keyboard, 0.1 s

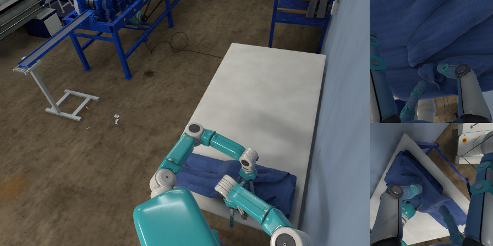R 107 1108 529, 24 96 15, -89 16 43, 45, tips 0 -29 123, 93 0 111, 0 29 123, -96 0 109. L 190 1303 744, 4 100 -2, 98 -4 17, 31, tips 0 22 123, 96 0 108, 0 -22 123, -92 0 113. Base. Camera 1425, -8 74 67, 99 11 0

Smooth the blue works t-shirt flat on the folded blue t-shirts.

L> f3 q2
